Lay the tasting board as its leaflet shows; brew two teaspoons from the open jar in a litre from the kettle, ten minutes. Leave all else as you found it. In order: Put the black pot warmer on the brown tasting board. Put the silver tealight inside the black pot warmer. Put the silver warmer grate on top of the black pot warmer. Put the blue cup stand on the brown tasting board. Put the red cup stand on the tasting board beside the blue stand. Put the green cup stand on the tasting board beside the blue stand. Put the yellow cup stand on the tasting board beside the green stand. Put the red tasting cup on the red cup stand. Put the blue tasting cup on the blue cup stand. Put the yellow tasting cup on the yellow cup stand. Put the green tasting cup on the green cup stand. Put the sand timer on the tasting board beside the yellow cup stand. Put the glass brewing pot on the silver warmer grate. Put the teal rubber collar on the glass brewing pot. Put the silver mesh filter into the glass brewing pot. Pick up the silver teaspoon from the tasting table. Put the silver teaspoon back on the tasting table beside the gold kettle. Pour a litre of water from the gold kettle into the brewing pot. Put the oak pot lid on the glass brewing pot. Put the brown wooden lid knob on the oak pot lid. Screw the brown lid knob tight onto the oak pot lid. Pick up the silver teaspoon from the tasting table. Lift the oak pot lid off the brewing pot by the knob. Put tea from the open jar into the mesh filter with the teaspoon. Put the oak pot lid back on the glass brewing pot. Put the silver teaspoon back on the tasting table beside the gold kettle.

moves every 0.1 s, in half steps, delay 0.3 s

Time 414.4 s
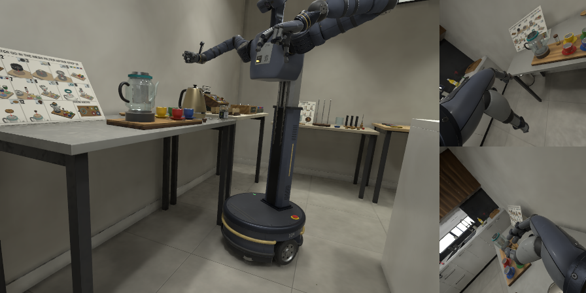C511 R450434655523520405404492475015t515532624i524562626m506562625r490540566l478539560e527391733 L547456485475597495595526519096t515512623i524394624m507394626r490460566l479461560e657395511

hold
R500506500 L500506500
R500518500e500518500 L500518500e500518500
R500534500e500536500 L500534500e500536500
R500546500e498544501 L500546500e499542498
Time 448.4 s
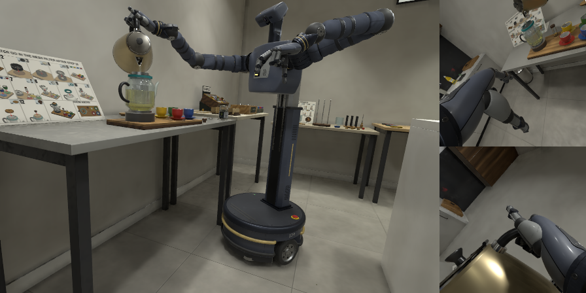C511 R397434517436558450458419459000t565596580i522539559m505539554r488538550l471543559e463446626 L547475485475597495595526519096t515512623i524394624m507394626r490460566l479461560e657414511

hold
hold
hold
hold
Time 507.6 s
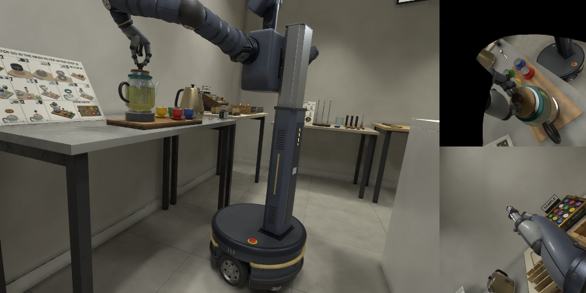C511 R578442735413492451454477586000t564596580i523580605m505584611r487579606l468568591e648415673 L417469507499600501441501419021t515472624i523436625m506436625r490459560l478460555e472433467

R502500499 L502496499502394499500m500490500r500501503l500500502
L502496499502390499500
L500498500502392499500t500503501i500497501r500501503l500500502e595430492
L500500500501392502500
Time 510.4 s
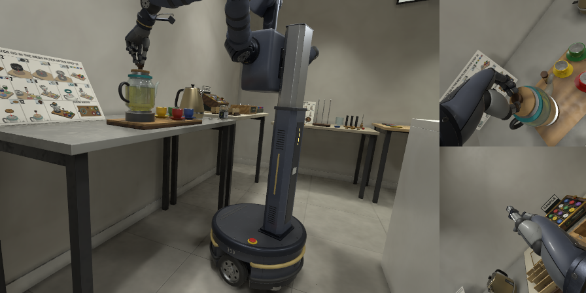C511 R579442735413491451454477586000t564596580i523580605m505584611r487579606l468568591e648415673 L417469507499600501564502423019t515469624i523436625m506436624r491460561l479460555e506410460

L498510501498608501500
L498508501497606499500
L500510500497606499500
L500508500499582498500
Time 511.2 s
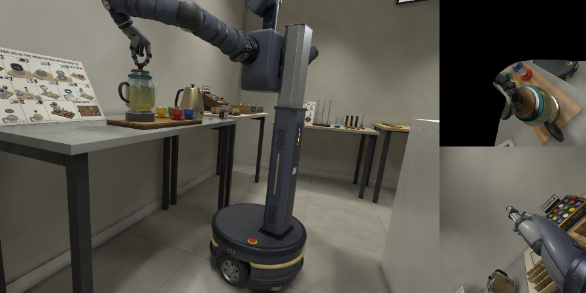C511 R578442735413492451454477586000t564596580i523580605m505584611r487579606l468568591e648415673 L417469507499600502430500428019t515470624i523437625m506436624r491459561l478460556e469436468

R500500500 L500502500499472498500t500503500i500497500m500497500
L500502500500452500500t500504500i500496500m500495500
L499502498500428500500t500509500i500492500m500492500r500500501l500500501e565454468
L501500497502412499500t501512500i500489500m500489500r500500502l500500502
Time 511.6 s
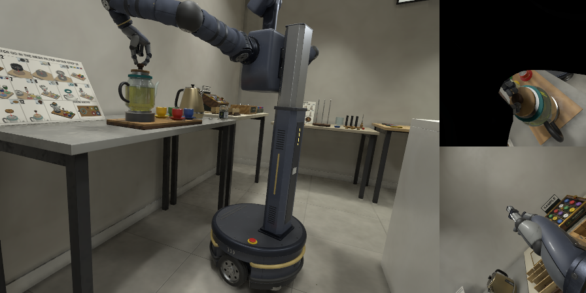C511 R578442735413492451454477586000t564596580i523580605m505584611r487579606l468568591e648415673 L417469508500600501438501421023t515472624i523435625m506435624r491459561l478460556e471434467

L502498499502406499500t501509500i501491500m500491501r500501503
L501498502502406499500t500505500i501494500r500500502
L500500500500406500500r499500502l500500501
L500500500501404502500
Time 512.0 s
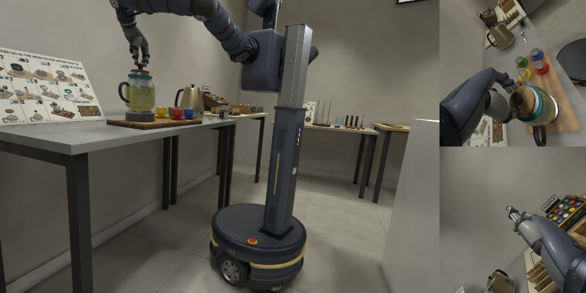C511 R578442735413492451454477586000t564596580i523580605m505584611r487579606l468568591e648415673 L417469507500600501486501401042t515482624i523425625m506425624r491459563l478460557e482427462

L502498499501404502500r500500502e574420512
L502498499500406500500r500500501l501501501
L500498500501408502500e538374564
L499498503501428502500
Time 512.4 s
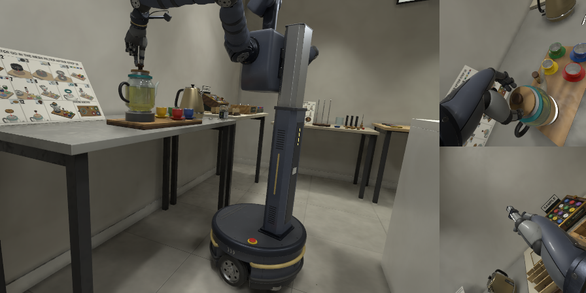C511 R578442735413492451454477586000t564596580i523580605m505584611r487579606l468568591e648415673 L417469507500600501555501416048t515485624i524422625m506422625r490460565l478460559e500416459

L500498504501466502500
L498500501501492502500
hold
hold
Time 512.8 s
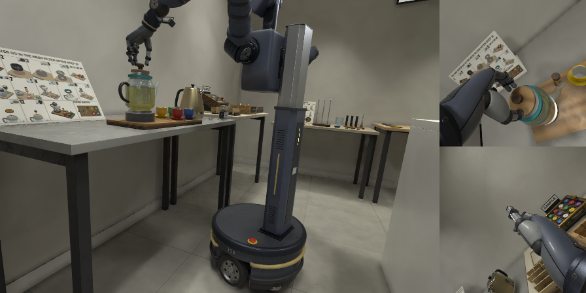C511 R579442735413491451454477586000t564596580i523580605m505584611r487579606l468568591e648415673 L417469507500600501592501460048t515485624i524422625m506422625r490460566l479461559e508392471

L500500500500500500500
Lt500496500i500503500m500503500
L501500502500502500500t500488500i500511500m500512500
L500500500500506500500t500488500i500512500m500512500
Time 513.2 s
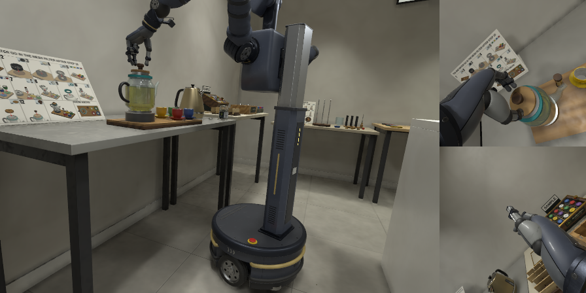C511 R578442735413492451454477586000t564596580i523580605m505584611r487579606l468568591e648415673 L417469507499600501592501461048t515485624i524422625m506422625r490460566l479461559e508390472

L499500498500510500500t500489500i500511500m500512500e501528478
L499500498500510500500t500490500i500511500m500512500e503534475
L500500500500508500500i500510500m500505500
L500502500500510500500t500495498i499501499m500502498
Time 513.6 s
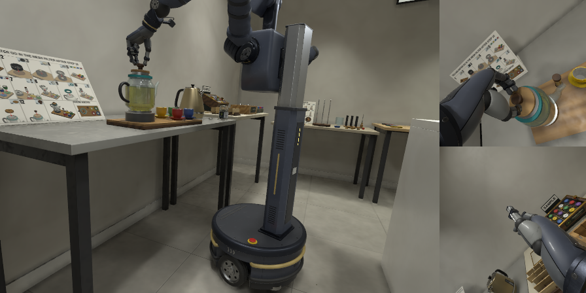C511 R578442735413492451454477586000t564596580i523580605m505584611r487579606l468568591e648415673 L417469507499600501590501457024t515473624i524434625m506434625r490460566l479461559e508393470

L502504499499514498500t501493497m500502497r500500497l500500498
L502506499499516498500i499498499
L499508498500524500500t501491498i499505499m500506499l500500498
L499508498500536500500t500492499r500499498l500499498
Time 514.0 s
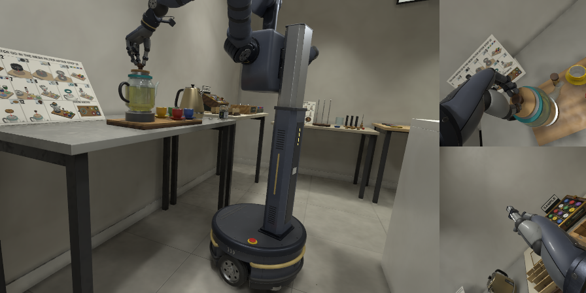C511 R579442735413491451454477586000t564596580i523580605m505584611r487579606l468568591e648415673 L417469507499600501587501450020t515471624i524436625m506437625r490460565l479461559e508399466

L498508501500564500500
L500510500500592500500e442594472
L499510498500606500500e419580492
L499510498497610499500
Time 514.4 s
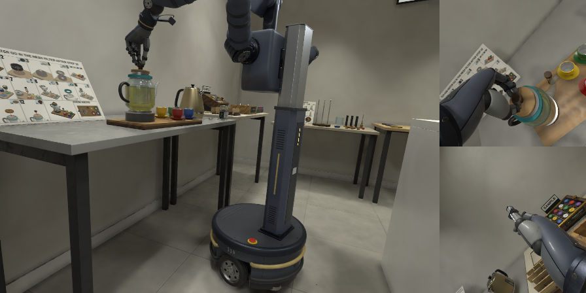C511 R579442735413491451454477586000t564596580i523580605m505584611r487579606l468568591e648415673 L417469507499600501573502432019t516471624i523436625m506437626r490459562l478460556e507406462

L500508500497610499500
L497508499497608499500
R496498498 L498510497498608501500
L501508497500604500500
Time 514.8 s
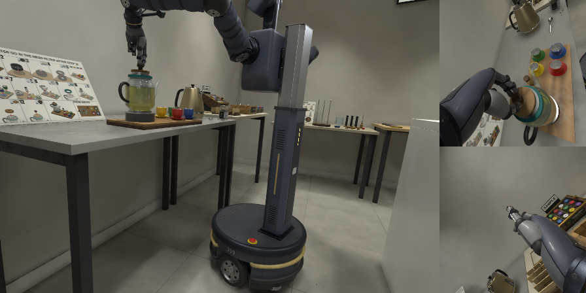C511 R579442735413491451454477586000t564596580i523580605m505584611r487579606l468568591e648415673 L417469507499600501503501400019t515471624i523437625m506438626r490459562l478460556e492424459

L499506498499568498500
L498502497t500493499i500503500m500504499
L499502498497502499500t500497500i500501500m500501500
R502498499 L499504498497492499500t500501500i500499500m500499500
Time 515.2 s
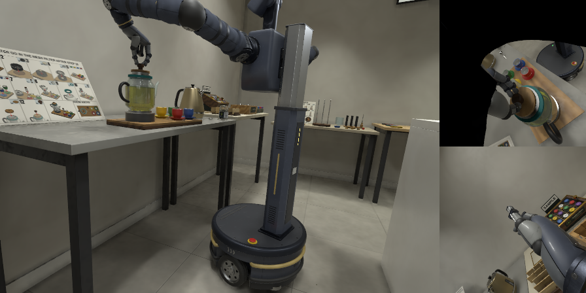C511 R578442735413492451454477586000t564596580i523580605m505584611r487579606l468568591e648415673 L417469508499600502433501425019t515471625i523437625m506438626r490459562l478460556e472434467

L499504498499480498500t500503500i500498500m500498500
L499504498499466498500t500504500i500496500m500497500
L500504500500442500500t500505500i500495500m500496500
L500502500500420500500t500511499i500488499m500487499r500500502l500500501
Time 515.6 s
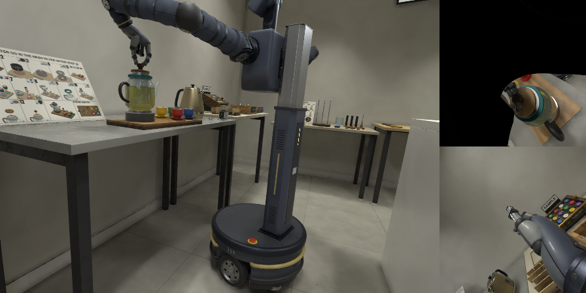C511 R578442735413492451454477586000t564596580i523580605m505584611r487579606l468568591e648415673 L417469507499600501433500426020t515472625i524437625m506437626r490459562l478460556e470436468

L502498499502408499500t500510500i500488500m500486500l500500502e583448467
L502498499502406499500t500507500m500490500r500500502
L502498499502406499500m500497500r500500502
L500498500501404502500l500500501
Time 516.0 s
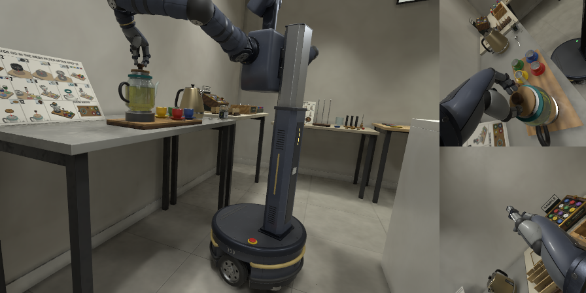C511 R578442735413492451454477586000t564596580i523580605m505584611r487579606l468568591e648415673 L417469508500600500475500403038t515480624i524427625m506428626r490459563l478460557e479430463

L499500498501404502500r500501501
L502500499503406501500r500501501e567414519
L500498500502408499500l501501501
L499498503500412500500
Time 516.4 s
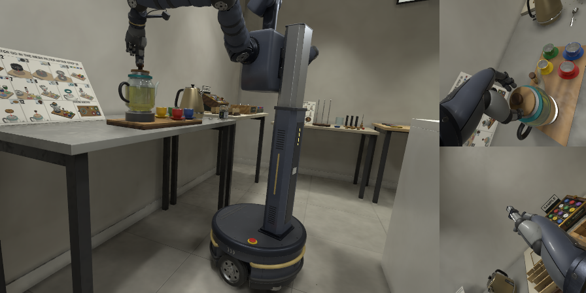C511 R578442735413492451454477586000t564596580i523580605m505584611r487579606l468568591e648415673 L417469507500600501553500415048t515485625i524421625m506422626r490459565l478460558e501415459

L500498504501442502500
L500498504501478502500
L499500498
hold
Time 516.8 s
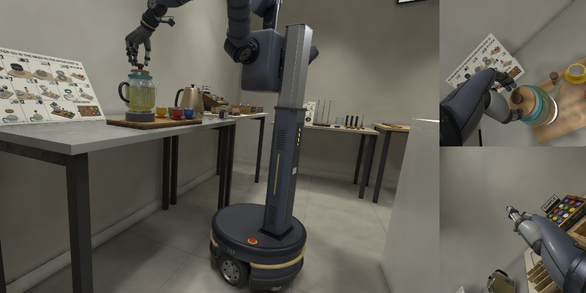C511 R578442735413492451454477586000t564596580i523580605m505584611r487579606l468568591e648415673 L417469507500600501590500457048t515485625i524421625m506422626r490460566l479461559e508396467

hold
hold
L501500502500504500500t500493500i500507500m500507500
L500500500500506500500t500487500i500512500m500512500
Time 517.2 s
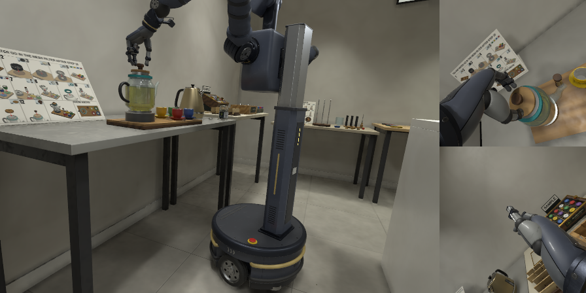C511 R578441735413492451454477586000t564596580i523580605m505584611r487579606l468568591e648415673 L417469507499600502592501461048t515485625i524421625m506422626r490460566l479461559e508391471

L499500498500508500500i500512500m500513500
L499500498500510500500t500488500i500513500m500513500
L500500500500510500500t500489500i500511500
L500500500500510500500t501495498i500502499m500502498
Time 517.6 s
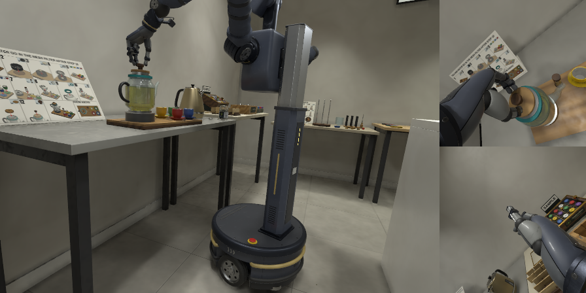C511 R578442735413492451454477586000t564596580i523580605m505584611r487579606l468568591e648415673 L417469507499600502590501457027t515474625i524432626m506432626r490460566l479461559e508394469

L502504499500512500500t501486495i499503497m500505496r500500497l500500498e496516490
L500506500500518500500t502483493i498504497m500507495
L500506500500526500500t501490497i499503499m500504498r500500497l501500497
L499508498498538501500t500496499i499501500m500502499r500500497
